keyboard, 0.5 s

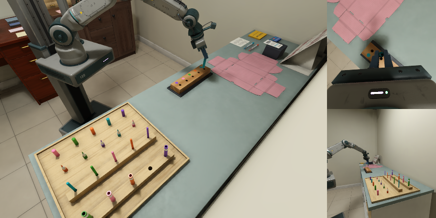R 247 496 873, 50 87 0, 0 0 -100, 13. Camera 657, 1 73 68, 100 -2 0

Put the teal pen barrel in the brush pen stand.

> d19 f16 w40 x13
